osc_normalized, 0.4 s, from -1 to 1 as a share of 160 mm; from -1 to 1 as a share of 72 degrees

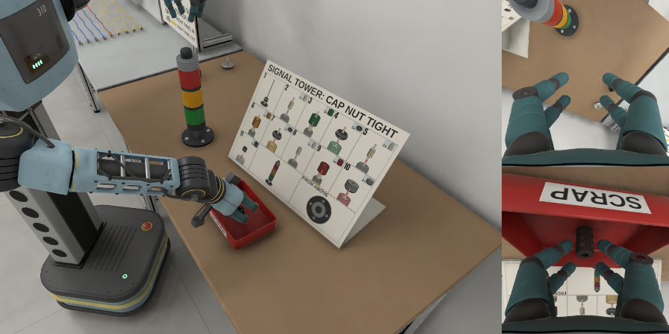R 630 -184 42, 37 43 -82, -75 66 0, 30, tips 18 -23 131, 19 23 131, -19 23 131, -19 -23 131. L 405 247 337, 0 -1 -100, -93 37 -1, 44, tips 18 30 131, 19 -30 132, -19 -30 131, -19 30 131. Base. Camera 724 -710 691, -10 71 -70, 99 14 0

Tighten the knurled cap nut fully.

[0.000, 0.000, 0.000, 0.000, 0.000, 0.000, 0.45, 0.000, 0.000, 0.000, 0.000, 0.000, 0.000, 0.000, 0.000, 0.000, 0.000, 0.000, 0.000, 0.002, -0.002, 0.000, 0.000, 0.000, 0.000, 0.21, 0.000, 0.000, 0.000, 0.000, 0.000, 0.000, 0.000, 0.000, 0.000, 0.000, 0.000, 0.000, 0.000, 0.000, 0.000]
